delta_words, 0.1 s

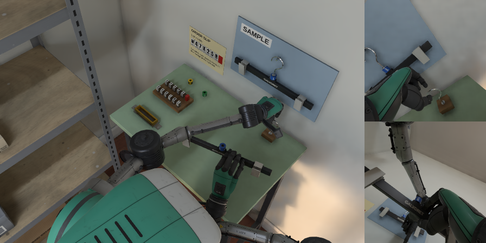R 158 983 623, 45 -3 89, -8 -100 0, 18, tips 14 21 124, 20 55 126, 4 55 126, -13 54 122, -28 49 110. L 334 1025 805, 23 94 24, -66 34 -67, 11, tips 15 -28 124, 15 -65 125, 6 -44 74, -10 -40 66, -21 -39 59. Base. Camera 1144, 0 79 61, 100 0 0

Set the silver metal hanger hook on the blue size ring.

R right 0 tipaway 0 close 15t502530491i499483493m500494497r500497499l499499500 L right 6 down 11 away 6 tipaway 0 open 1t500500500i500500500m499500500r500500500l500500500 B500500500
